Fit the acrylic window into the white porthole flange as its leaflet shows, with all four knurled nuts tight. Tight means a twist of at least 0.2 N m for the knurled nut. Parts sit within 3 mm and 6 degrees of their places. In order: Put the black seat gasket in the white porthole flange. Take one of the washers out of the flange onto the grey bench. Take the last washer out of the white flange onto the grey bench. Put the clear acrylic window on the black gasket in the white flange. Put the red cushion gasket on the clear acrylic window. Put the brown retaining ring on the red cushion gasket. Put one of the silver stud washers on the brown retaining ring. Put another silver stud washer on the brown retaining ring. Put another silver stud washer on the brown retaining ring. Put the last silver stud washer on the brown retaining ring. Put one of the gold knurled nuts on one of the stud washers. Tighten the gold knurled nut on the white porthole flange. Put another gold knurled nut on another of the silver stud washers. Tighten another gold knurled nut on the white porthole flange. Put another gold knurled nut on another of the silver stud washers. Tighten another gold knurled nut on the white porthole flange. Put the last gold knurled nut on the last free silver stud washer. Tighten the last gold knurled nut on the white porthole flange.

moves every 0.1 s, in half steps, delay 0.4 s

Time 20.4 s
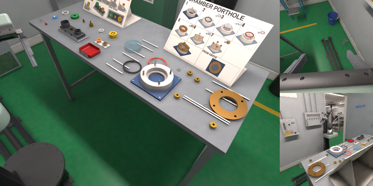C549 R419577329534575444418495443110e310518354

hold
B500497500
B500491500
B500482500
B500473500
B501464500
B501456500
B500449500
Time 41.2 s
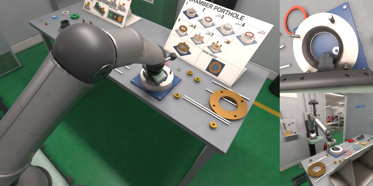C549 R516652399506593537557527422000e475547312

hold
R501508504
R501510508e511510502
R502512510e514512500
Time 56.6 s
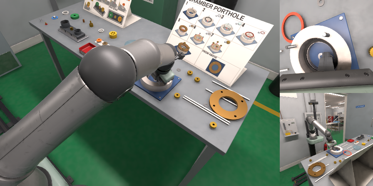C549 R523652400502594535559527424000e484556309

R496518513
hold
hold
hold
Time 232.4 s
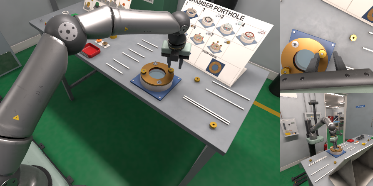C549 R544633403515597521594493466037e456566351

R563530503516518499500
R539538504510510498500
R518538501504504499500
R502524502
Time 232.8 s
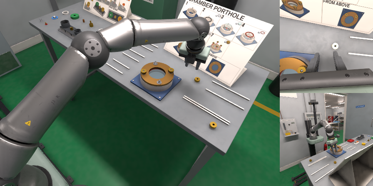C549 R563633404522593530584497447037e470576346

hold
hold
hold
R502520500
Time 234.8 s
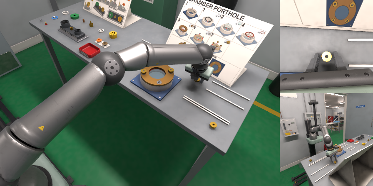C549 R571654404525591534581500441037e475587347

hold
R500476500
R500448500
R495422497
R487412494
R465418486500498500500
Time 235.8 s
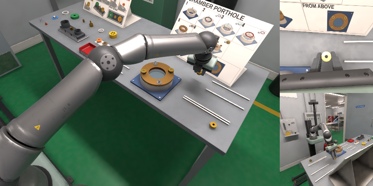C549 R569637403525591534581500441025e471575346

R408500459498494500500
R408500461498494500500
R406500461498494500500
R410502460
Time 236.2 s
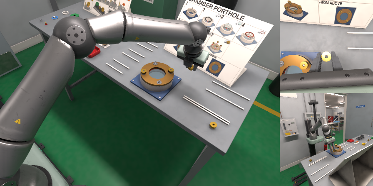C549 R549629395524590536583500444025e452555346

R417504463498496502500
R439512474
R465520486500498500500
R485516494500498500500
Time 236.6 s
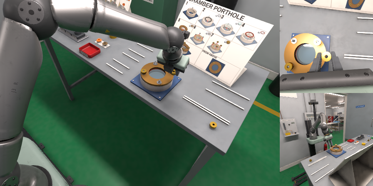C549 R529629387523590536585499447025e436541339

hold
hold
hold
hold
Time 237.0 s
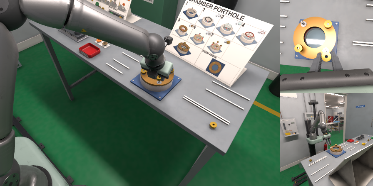C549 R519632383522591536586500449025e432536335

R506504511
R512510522
R512512522
R509508515
R505508507
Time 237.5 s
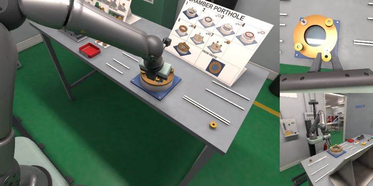C549 R519632383522591536586500449025e432537335

R502510502
R500508500
R500508500
R500510500
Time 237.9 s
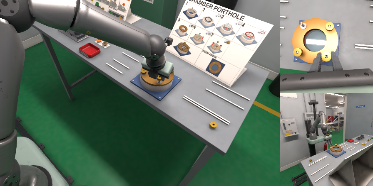C549 R522635388521591536586500449025e434540338

R500512500
R500510500
R500506500
R500504502
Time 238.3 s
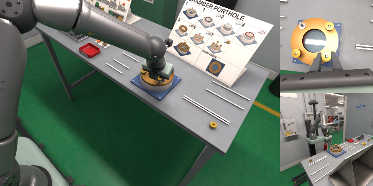C549 R522637387522591536586500449025e435540339

hold
hold
R500500500
hold
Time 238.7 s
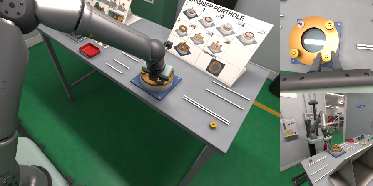C549 R522638387522591536586500449024e435541339

hold
hold
R500500500500500500514
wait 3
R500500500498500500500
R500498500494498503500
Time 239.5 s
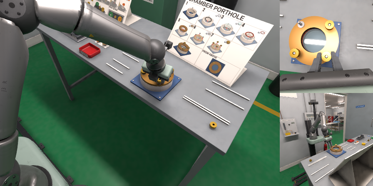C549 R522638387522591536586500449038e435541339

R500500502488494504500
R500502500479490508500
R498504498473488511500
R500506498473488511500
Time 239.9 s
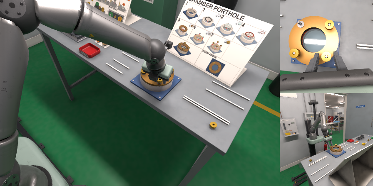C549 R522638387521591535586500450038e435541340

R500504498474488513500
R500504498472488513500
R500504498476488512500
R500502498481490509500
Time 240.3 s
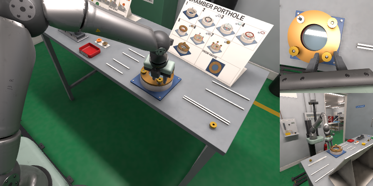C549 R522639387512597520590498457038e437547346

R500502498489494506500
R498502500494498503500
hold
hold
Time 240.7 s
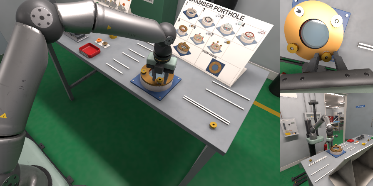C549 R522639387502600502594499466038e441555351

R500500500500486500496
R500500500500468500500
R500500500500438500500
R500500500500410500500
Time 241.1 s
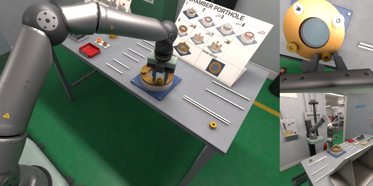C549 R521640387500600500595500468038e442556351

R500500500500396500500
R500498500500394500500
R500500500500394502500
R500500500500394500500e515490483
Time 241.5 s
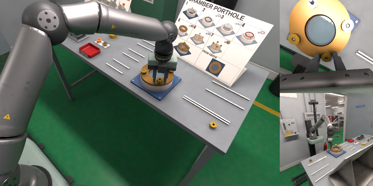C549 R521640387500600500599500512034e444554349

R502500500500396500500
R498500500500396500500
R500500500500394500500
R500500500500394500500
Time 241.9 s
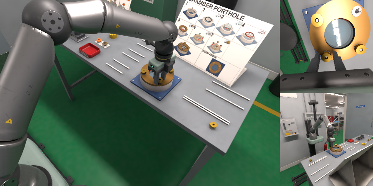C549 R522640387501600500560500580034e448551344

R500500502498394500500
R500498500498396500500
R500500500500396500500
R500500500500394500500
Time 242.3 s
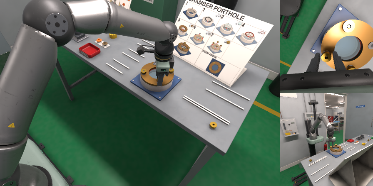C549 R522640387500600500474500596034e452548339

R500500500500394500500
R500500500500394500500
R500500500500396500500e516498485
R500500500500396500500
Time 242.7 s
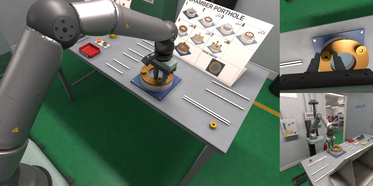C549 R521640387500600500417500556034e456547334

R500500500500394500500
R500500498500394500500
R500500500498394500500
R500500500498394500500
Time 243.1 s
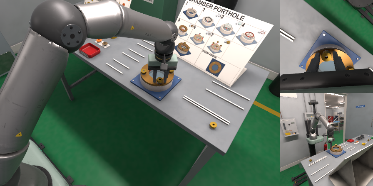C549 R521640387500600500402500480034e460546330

R500500500500396500500
R500500500502396500500
R500500500500394500500
R500500500500402500500
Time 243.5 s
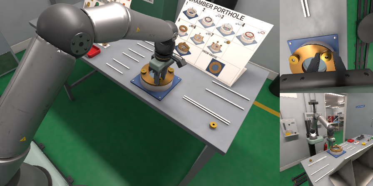C549 R521640387500600499448499415034e465546326

R500500502500440500500
R500500500500480500500
hold
hold
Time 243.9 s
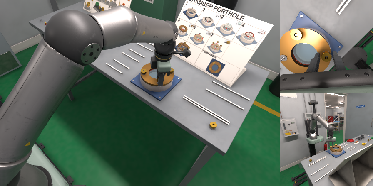C549 R521640387500600500523500403034e469547321

hold
hold
R502502500
hold
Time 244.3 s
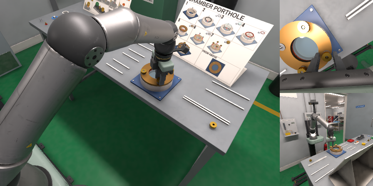C549 R521640387500600500532500405034e469547321

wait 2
R500500500500514500478
R500500500500532500500
R498500500500562500500
R498500500500590500500e477494520
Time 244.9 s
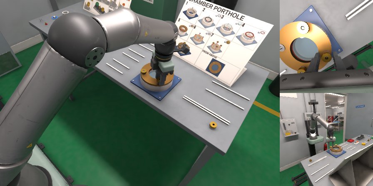C549 R522640387500600500532500405034e470547321

R498500500500604500500
R498500500500606500500
R498500502500606500500
R498500502500606500500
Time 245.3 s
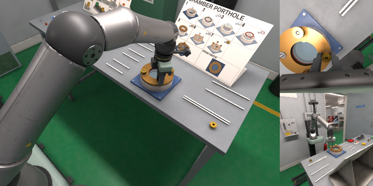C549 R522640387500600500497500400025e467547323

R498500502502606500500
R500500502502604500500
R501500504500604500500
R501500504500606500500
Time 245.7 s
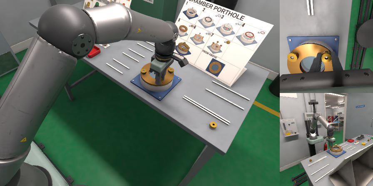C549 R522640386500600500425500434025e462546328

R501500504502606500500
R501500504502606498500e476504524
R503500504500606498500
R503500504500606500500
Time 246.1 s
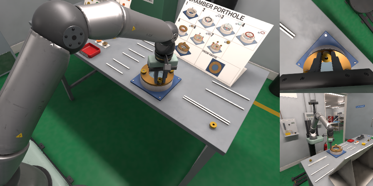C549 R521640386500600499400500508025e458546332

R503500504502604500500
R502500502502604498500
R504500501500606498500
R504500501500606500500
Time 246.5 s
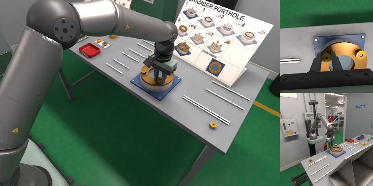C549 R521640386500600499437500578025e454548337

R504500501502606498500
R504500499500606498500e476512526
R504500499500606500500
R502500500500606500500
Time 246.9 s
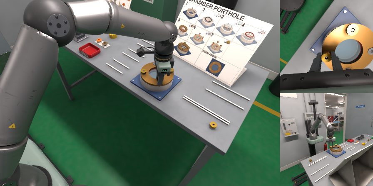C549 R521640387499600500522500598025e450549341

R502500500500606498500
R502500498500606498500
R502502498500606500500
R502500498500598500500
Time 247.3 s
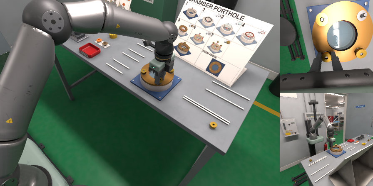C549 R521640387500600500586500551025e446552346

R502500498500560500500
R500500498500522500500
hold
hold
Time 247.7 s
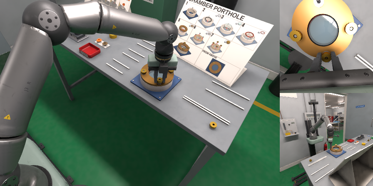C549 R521640387500600500599500484025e443555351

R500500498500484500515
R500500498500466500509
R500500498498436500500e505494491
R500502500500408500500
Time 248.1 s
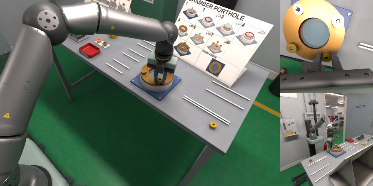C549 R522640387500600500594500466025e442556351

R500502500500396500500
R502498500500394500500
R500498502500396500500
R500500500500396500500
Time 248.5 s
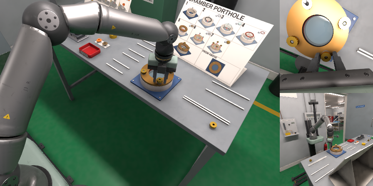C549 R522640387500600500600500502034e444554349

R500500500500394500500
R498500500500394500500
R500500500500396500500e513492484
R500500500500394500500
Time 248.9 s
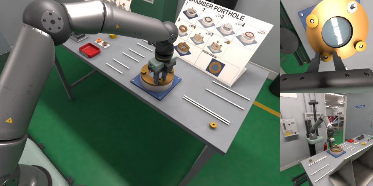C549 R522640387500600500568500573034e448551344

R500500500500394500500
R500498500500396500500
R500500500500394500500
R500502500500394500500
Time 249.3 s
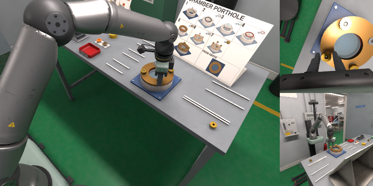C549 R522640387500600500483500599034e452549339

R500500500500396500500
R500500500500396498500
R500500500500394498500
R500498500498394500500
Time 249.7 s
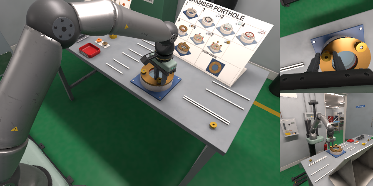C549 R522640387500600500423500564034e456547334

R500500500498394500500
R500502500500396500500
R500500500500396500500e516500485
R500498500500396500500
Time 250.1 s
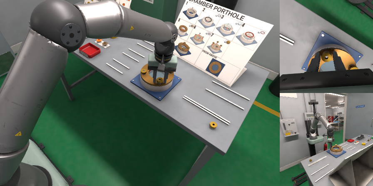C549 R522640387500600500402500479034e460546330

R500500500500394500500
R502500498500394500500
R500500500500396500500
R500500500500402500500
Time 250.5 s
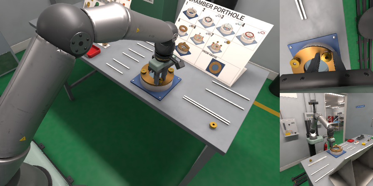C549 R522640387500600500439500421034e464546326

R500500500500440500500
R500500500500480500500
hold
R500502500500500500500
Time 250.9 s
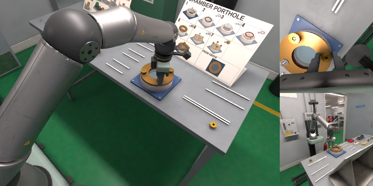C549 R522640387500600500514500401034e469547321

R500502500500502500478
R500500500500514500500
R500500500500532500500
R500500500500562500500
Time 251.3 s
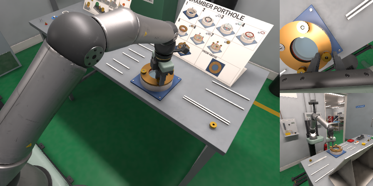C549 R522640387500600500532500405034e469547321

R500500500500590500500
R500500500500604500500
R500500500500606500500
R500500502500606500500
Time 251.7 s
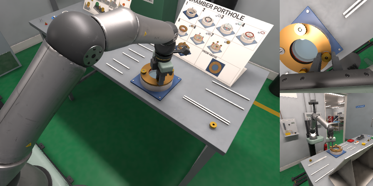C549 R522640387500600500506500400025e468547322

R500500502500606500500e476500524
R500500502500604500500
R500500502500604500500
R500500502502606500500
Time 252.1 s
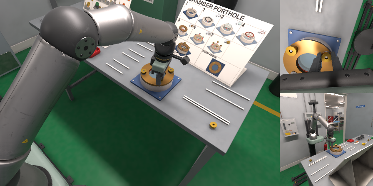C549 R522640387500600500440500420025e464546326

R500500502500606500500
R500500502500606500500
R500500502500606498500
R502500502500606498500
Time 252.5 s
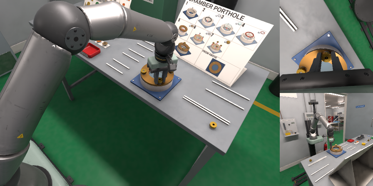C549 R521640386500600500400500498025e459546331

R502500502502604500500
R502500502502604500500
R502500502500606498500e476510526
R502500502500606498500
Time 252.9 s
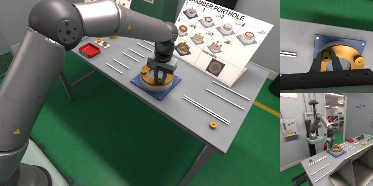C549 R521640386500600500423500563025e455547335

R502500502500606500500
R502500500500606500500
R502500500500606498500
R502500500500606498500
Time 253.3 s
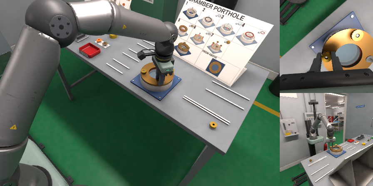C549 R521640387500600500492500600025e451549340

R502500500500604498500
R502500500500604500500e480516524
R502500500500606500500
R502500500500606498500
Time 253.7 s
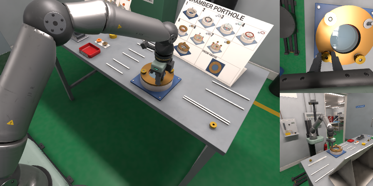C549 R521640387500600500567500574025e447551345

R502500500500598498500
R500500500500562498500
hold
hold
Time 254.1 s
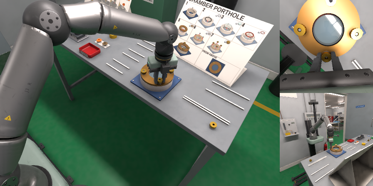C549 R521640387500600500600500503025e443555350

hold
R500500500500486500515
R500500500500468500509
R502500500500438498500
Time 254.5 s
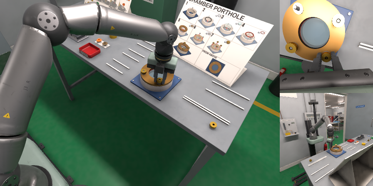C549 R521640387500600500594500466025e442556351

R500500500500408500500
R500500498500396500500e513486484
R502500500500396500500
R498500500500394500500
